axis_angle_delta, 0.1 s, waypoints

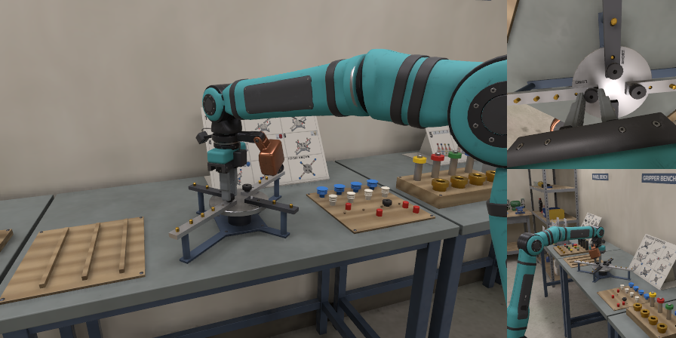R 741 252 95, 0 0 -100, 68 -73 0, 24. Camera -25 487 412, 89 -35 -30, -37 -93 -2

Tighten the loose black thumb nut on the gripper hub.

position: 0.0 0.0 0.1; rotation: -0.01 -0.23 0.97 0.8; gripper: 3.6
